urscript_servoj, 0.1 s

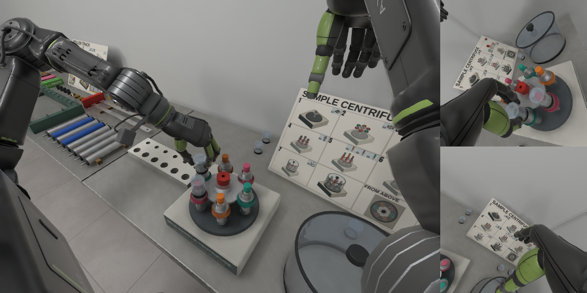R joints 131 34 -84 70 -89 99 -144, 520 -212 422, 0 0 -100, 100 0 0, 96, tips 15 -12 123, 21 106 124, 4 106 125, -13 107 122, -28 104 102. L joints 133 30 -111 119 93 -45 39, 409 -4 195, 15 3 -99, -59 80 -6, 22, tips 15 -27 124, 24 -62 125, 6 -66 125, -11 -42 56, -22 -42 51. Torso joints 330. Base. Camera 164 -307 550, 57 54 -62, 67 -74 -3
servoj([2.2906, 0.5947, -1.4721, 1.2208, -1.5608, 1.7238, -2.5126]) # right
rq_move(0) # right
set_thumb([0.015, -0.012, 0.123]) # right
set_index([0.021, 0.106, 0.124]) # right
set_middle([0.004, 0.106, 0.125]) # right
set_ring([-0.013, 0.107, 0.122]) # right
set_little([-0.028, 0.104, 0.102]) # right
servoj([2.3299, 0.5183, -1.9382, 2.0775, 1.6184, -0.7786, 0.6721]) # left
rq_move(195) # left
set_thumb([0.015, -0.027, 0.124]) # left
set_index([0.024, -0.062, 0.125]) # left
set_middle([0.006, -0.066, 0.125]) # left
set_ring([-0.011, -0.042, 0.056]) # left
set_little([-0.022, -0.042, 0.051]) # left
set_torso([0.330])
set_base([0.000, 0.000, 0.0000])

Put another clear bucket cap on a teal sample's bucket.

servoj([2.3251, 0.5129, -1.9389, 2.0711, 1.6149, -0.7769, 0.6722]) # left
rq_move(234) # left
set_thumb([0.018, -0.058, 0.112]) # left
set_index([0.021, -0.047, 0.119]) # left
set_middle([0.005, -0.050, 0.118]) # left
set_ring([-0.011, -0.043, 0.056]) # left
set_little([-0.021, -0.041, 0.052]) # left
set_base([0.000, 0.000, 0.0001])
